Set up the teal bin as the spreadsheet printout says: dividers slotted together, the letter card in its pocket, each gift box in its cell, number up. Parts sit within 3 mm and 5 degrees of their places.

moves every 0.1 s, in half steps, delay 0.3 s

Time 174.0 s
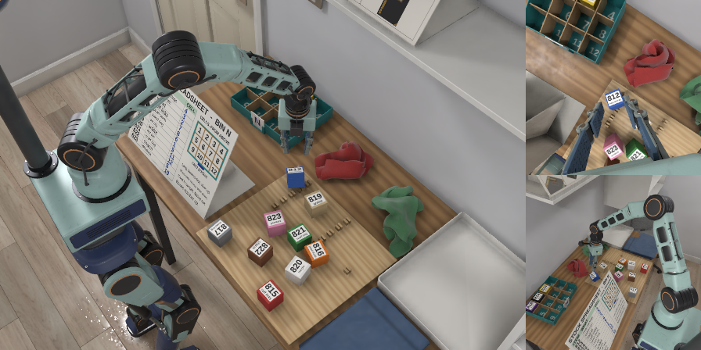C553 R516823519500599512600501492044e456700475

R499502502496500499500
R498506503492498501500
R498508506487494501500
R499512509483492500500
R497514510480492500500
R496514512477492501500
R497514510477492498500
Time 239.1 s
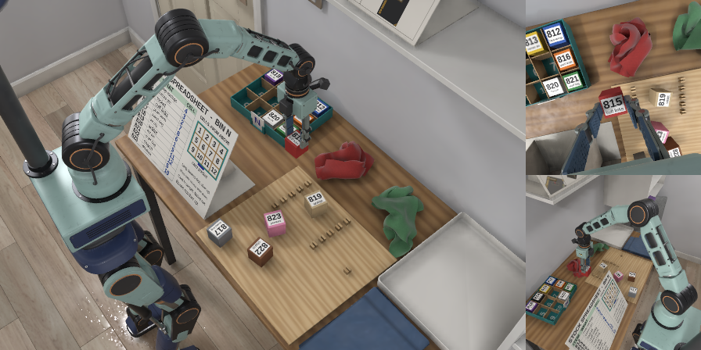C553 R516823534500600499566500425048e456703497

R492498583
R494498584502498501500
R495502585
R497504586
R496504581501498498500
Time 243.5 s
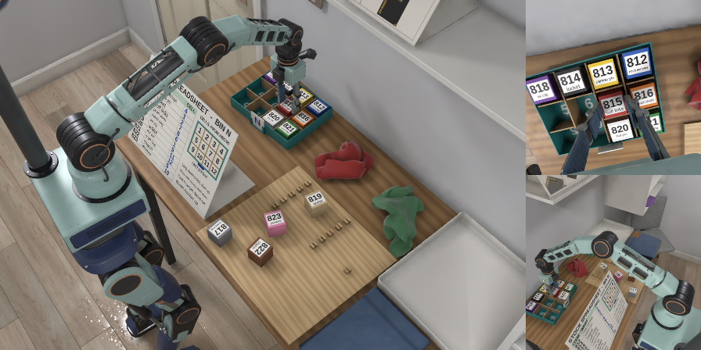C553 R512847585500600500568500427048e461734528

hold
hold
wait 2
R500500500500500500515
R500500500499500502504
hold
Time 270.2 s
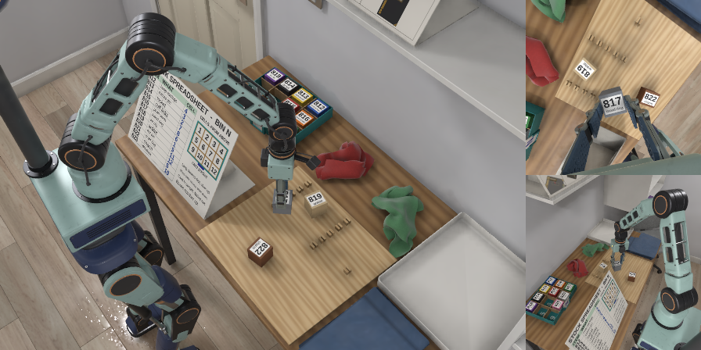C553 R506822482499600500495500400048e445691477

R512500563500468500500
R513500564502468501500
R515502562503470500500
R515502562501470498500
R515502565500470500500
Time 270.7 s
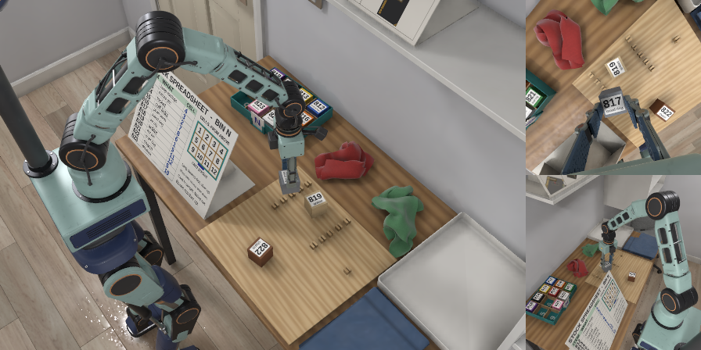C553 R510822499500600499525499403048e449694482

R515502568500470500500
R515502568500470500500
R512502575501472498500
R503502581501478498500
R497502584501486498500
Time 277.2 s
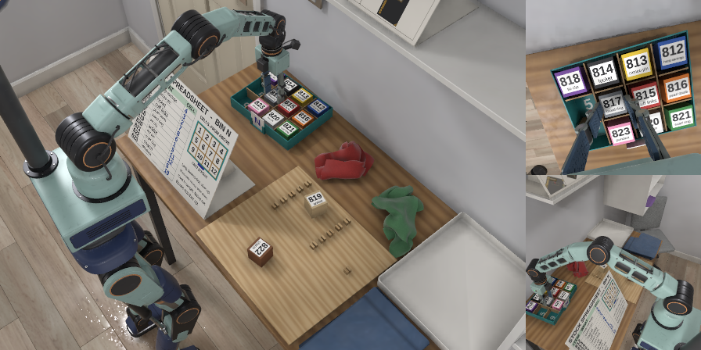C553 R500848597500600500568500426051e456735535

hold
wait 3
R500490500
R500476500
R500458500
R502446497500498500500
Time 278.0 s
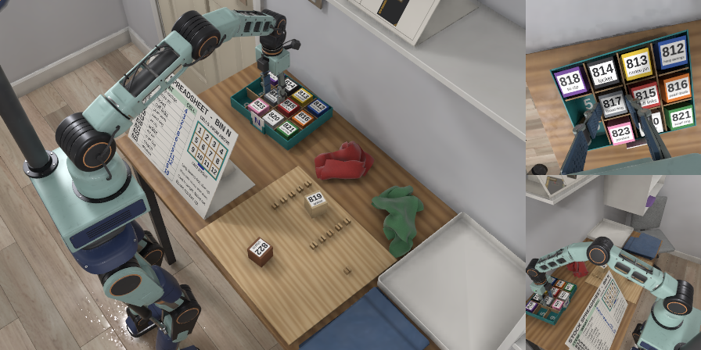C553 R500848597500600499568500426053e456734535

R508442479500490500500
R511452454500484500500
R518470427500476500500
R522490408499468502500
R526498398499466502500
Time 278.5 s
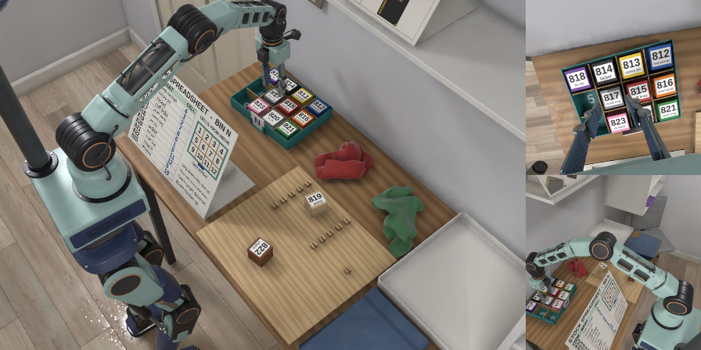C553 R502835594500600500571500430053e455724530

R526498403500468500500
R524496404500466500500
R527496401499466502500
R528496402499466502500
R526500403499466502500
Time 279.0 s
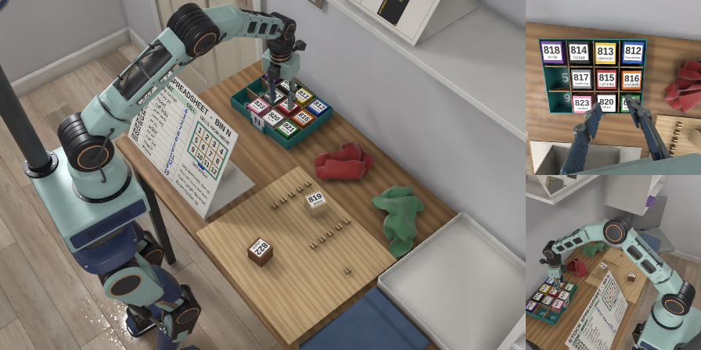C553 R508832569501600500589499454053e459714512

R525498400499466502500
R524496401498466499500e508488430
R524496404498468499500
R524500404499468502500
R524502404499466502500
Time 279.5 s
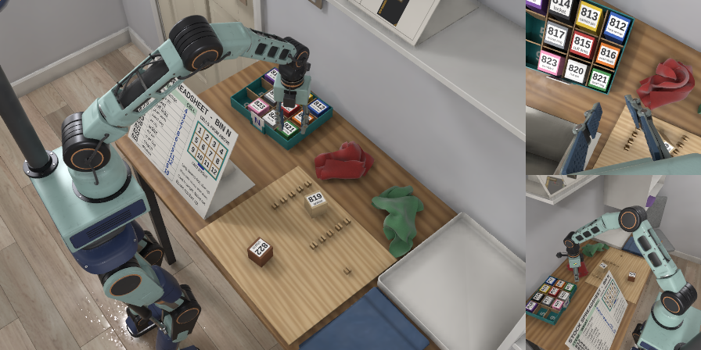C553 R516832541500600500599500485053e462709493

R524502401499466502500
R525498403500466500500
R525498403500468500500
R526500408500470500500
R525504414500472500500
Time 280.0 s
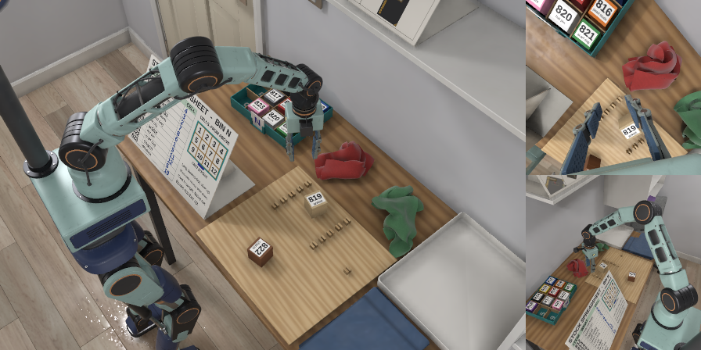C553 R522831515500600499599500517053e463709475

R518518441500480500500
R511532464498486499500
R506534485
R505526493
hold
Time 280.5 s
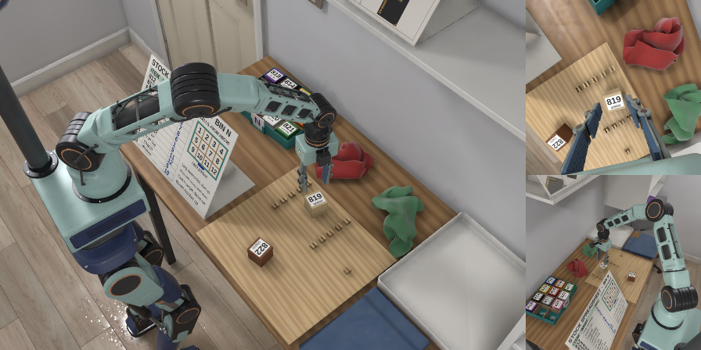C553 R528834494500600500592500540053e464713464

R502502501
hold
hold
hold
R498508499500500500513
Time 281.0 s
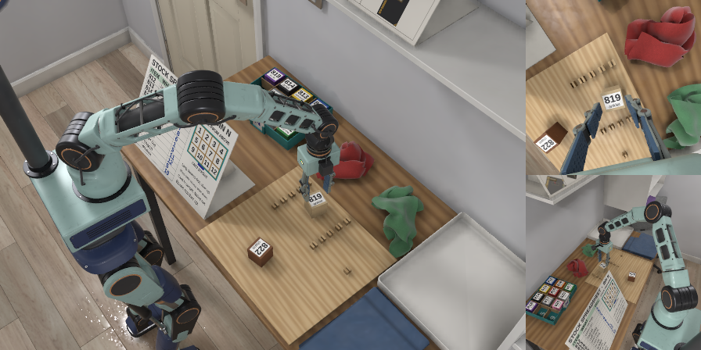C553 R529838493500600500591500542053e466715464

R498518499
R498524499
R500522497
R501518498
R502516501
R499514502
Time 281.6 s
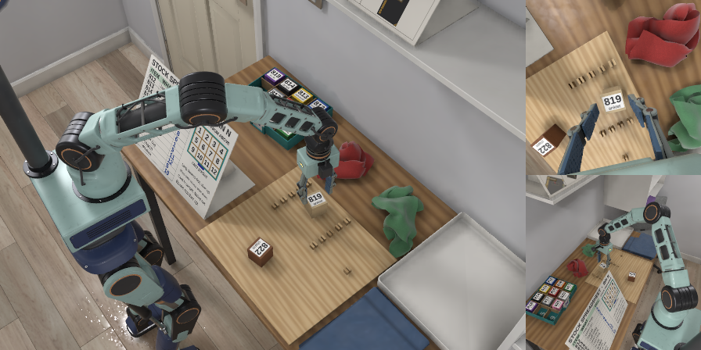C553 R529842492500600499591500542066e467717464

R500512500
hold
R500502500
hold
hold
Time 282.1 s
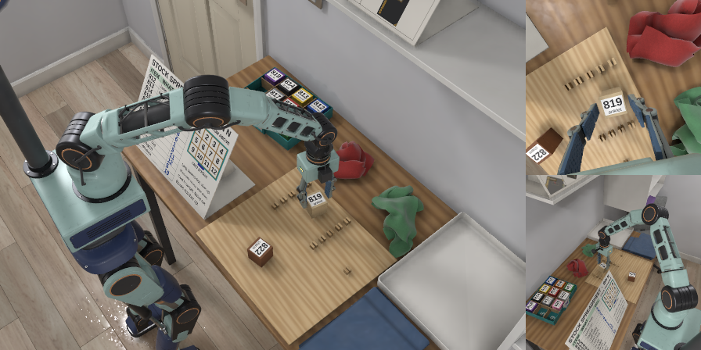C553 R529846492500600500591500542066e469719464

hold
R500500500500500500478
hold
hold
hold
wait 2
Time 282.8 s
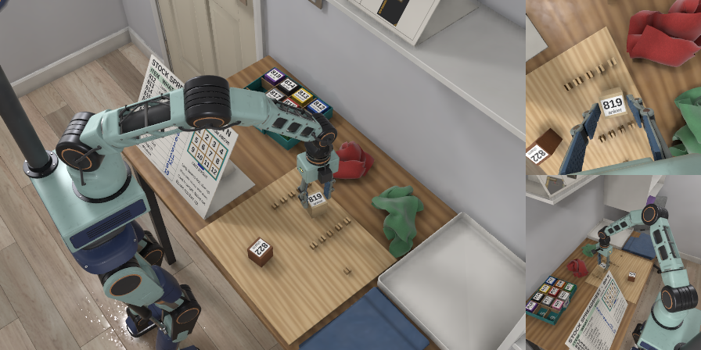C553 R529846492501600500591500542049e468719464

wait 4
R500492500
R501482498
R501470498
R500462500
R500454500
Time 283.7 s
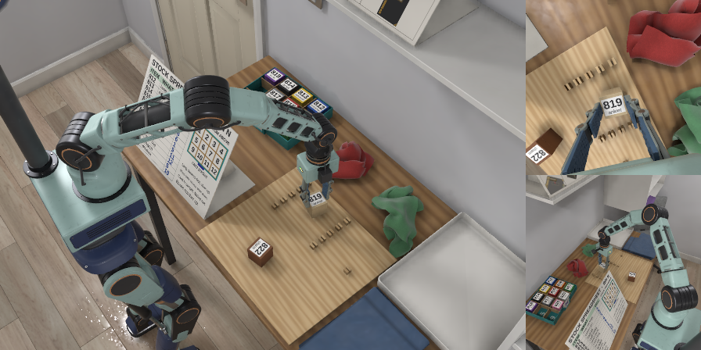C553 R529845492501600499591500542048e468718464

R498446499499500502500
R498444503499502502500
R495446511
R489450526500508500500
R481458543500516500500e483474517
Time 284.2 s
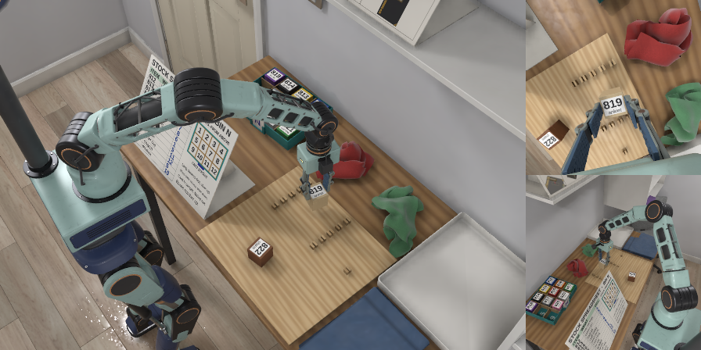C553 R529833492500600499591500541048e463710464

R473476562500520500500
R469492574502524501500
R466500579500526503500
R465500576499524502500
R462500574500524500500
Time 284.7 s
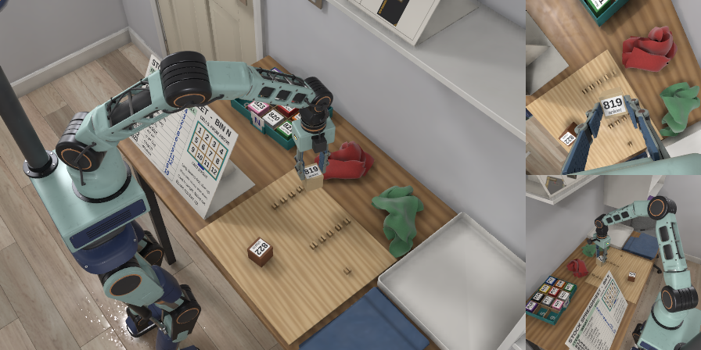C553 R524822503501600499596500529048e459704470

R459500574501526498500
R462500574500526500500
R464502575500524500500
R465502576502524501500
R465504573502524501500
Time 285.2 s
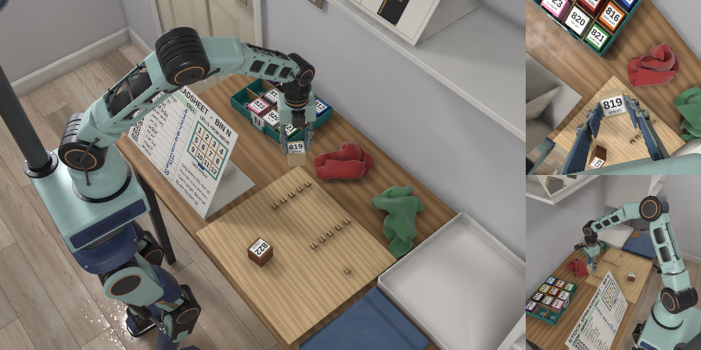C553 R513823524500600499600500505048e456701484

R462504574500526500500
R461502575500526500500
R462500576500524500500
R464500578500524500500
R464502578500526500500
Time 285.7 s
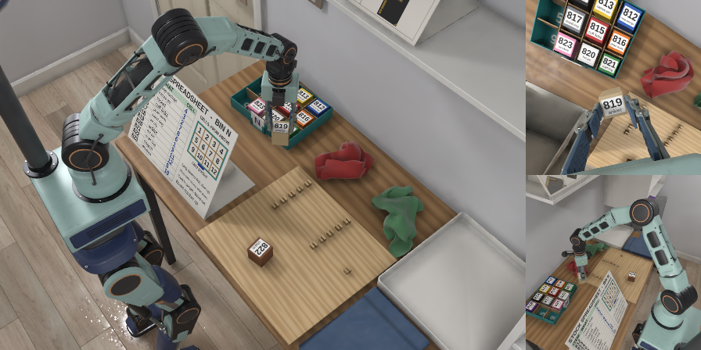C553 R503823545500600499598500481048e454701497

R465502576501526498500
R465500573501524498500e489512543
R463500572500524500500
R464500575502526501500
R465500573500526500500
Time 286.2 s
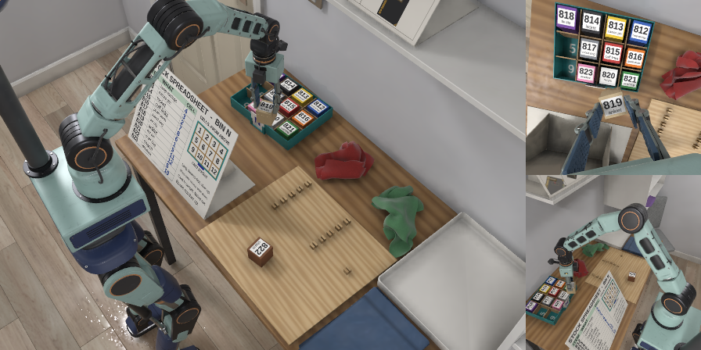C553 R493824566500600499591500458048e450703510

R462502576501524498500
R464504575501524498500
R466504572500524500500
R469510564500520500500
R480524545503514500500
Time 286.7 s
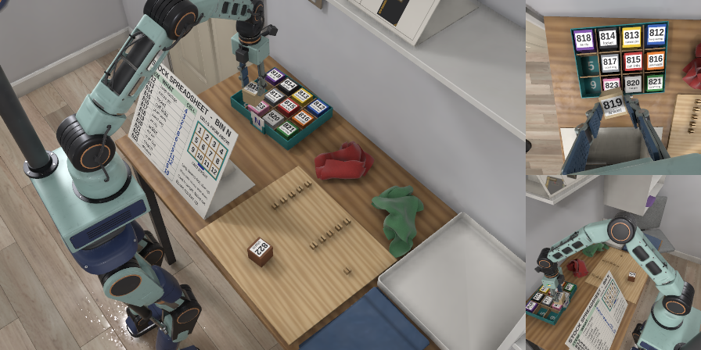C553 R483824586500600499578499438048e445707524

R490536525503508500500
R497540508
R500536500
R500528500500500500500
R500520500
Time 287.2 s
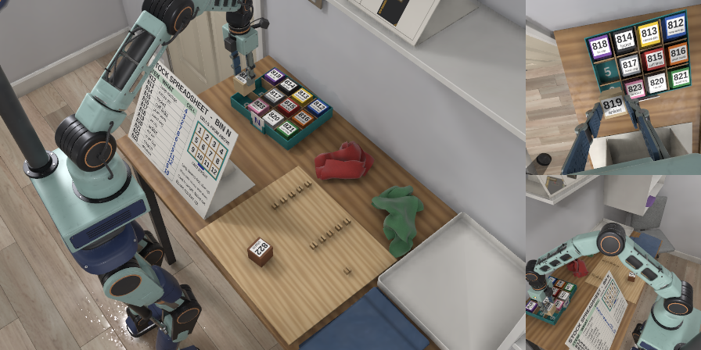C553 R477830598500600499568500427048e444714533

R502510501
hold
hold
hold
hold
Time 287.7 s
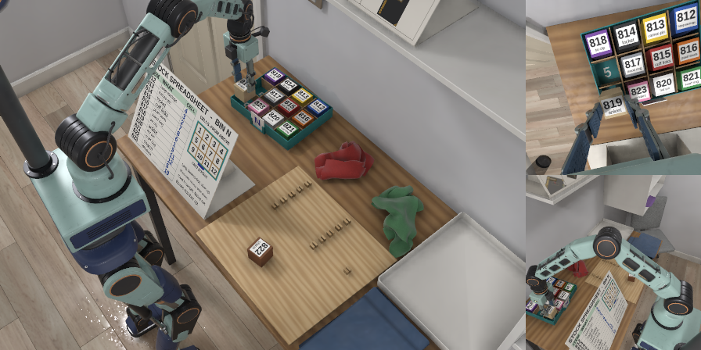C553 R477836598500600499568500427048e445717534

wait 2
R500502500
R500506500
R500510500
R500510500
R500510500
R498510499
R500510500500502500500
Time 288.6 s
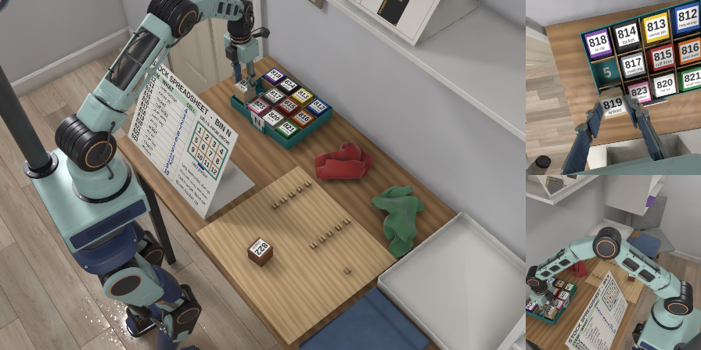C553 R477837598500600499568500427048e445718535

R500510500
R500510500
R500512500
R500512500
R500512500
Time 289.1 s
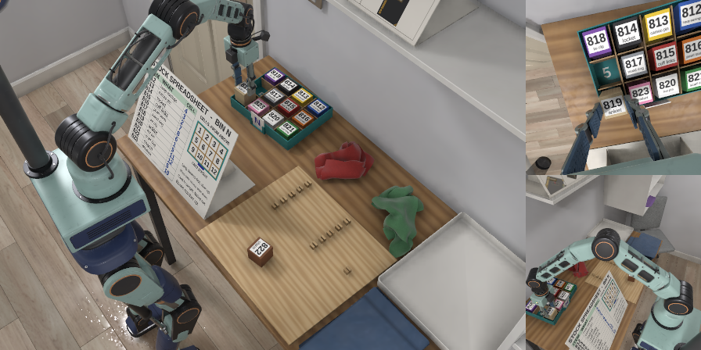C553 R477840598499600499568500427048e446719535

R500510500
R500508500
R500508500
R500510500
R500510500
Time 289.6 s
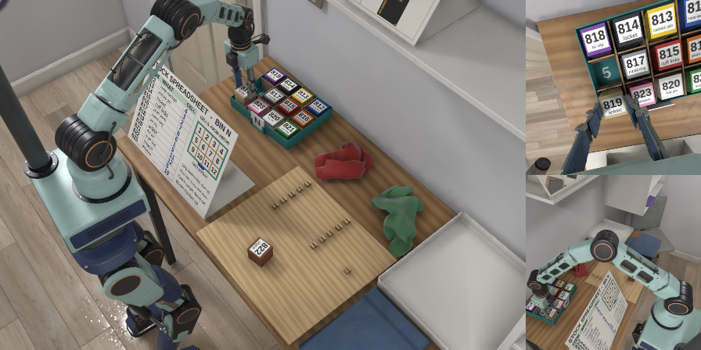C553 R477843598500600499568500427048e446721536

R500510500
R500510500
R500510500
R499510502
R499512502
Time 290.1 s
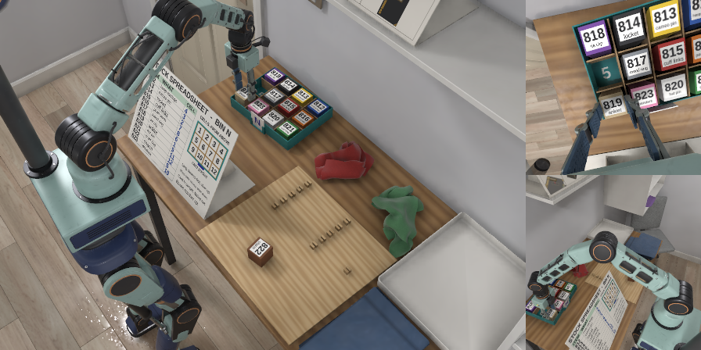C553 R477846598500600499568500427048e447722537

hold
R500500500
hold
hold
hold
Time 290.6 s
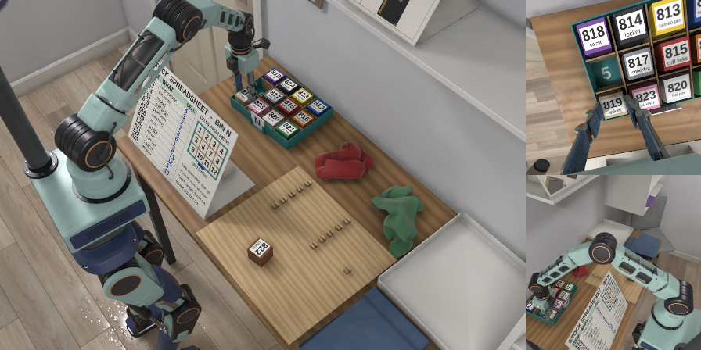C553 R477847599500600499568500427048e447723537

hold
hold
R500500500500500500514
R500500500500500500505
hold
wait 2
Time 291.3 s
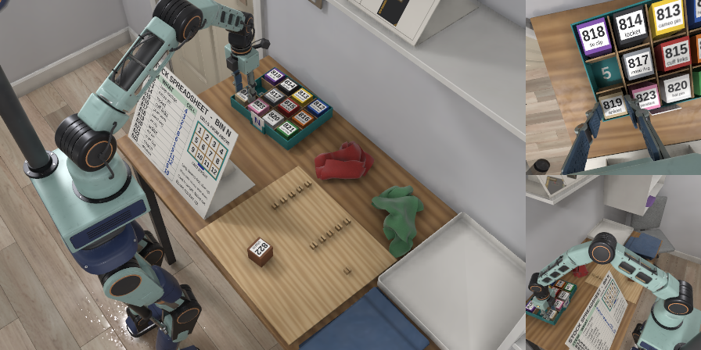C553 R477847599500600499568500426053e447723537

hold
R500490500
R502476501
R503460500
R505448496
R512446479
R524448460500504500500
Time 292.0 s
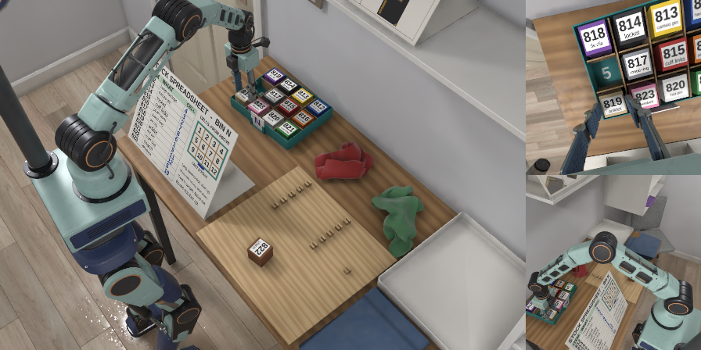C553 R477844599500600499568500426053e446720536

R535468437499506502500
R543490420499508502500
R546500412500508500500
R547498411500508500500
R547498411500508500500
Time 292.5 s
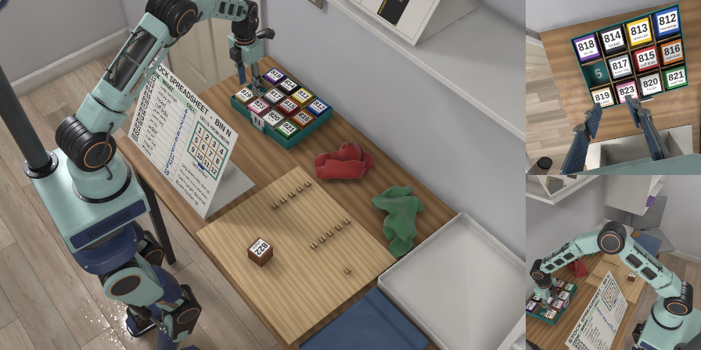C553 R483832588500600499565500424053e447711526

R546498408497508500500
R545498409497508500500
R546498412500508500500
R548498409500508500500
R547498411500508500500
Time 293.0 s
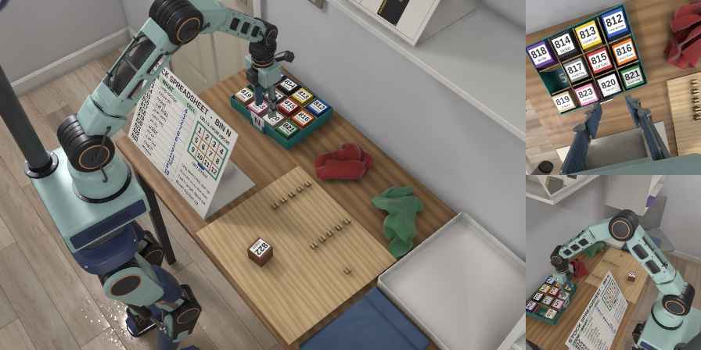C553 R496832563500600499559500420053e451705513

R548498409498508499500
R547498411498510499500e518500451
R544498411500512500500
R536498408500514500500
R516498408500522500500
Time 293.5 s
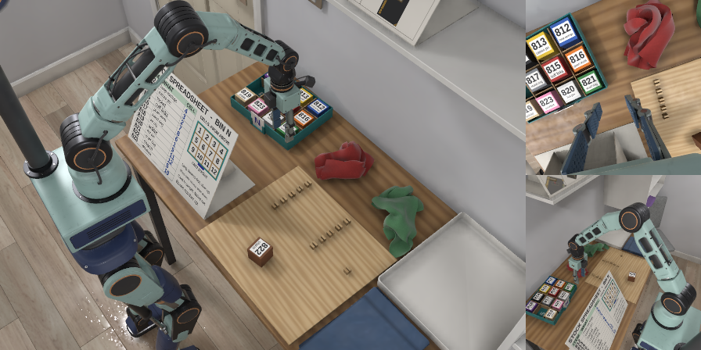C553 R509831539500600499553500415053e456704499

R496500413500530500500
R482500423500532500500
R475500428497534500500
R473498434497534500500
R473496434500536500500
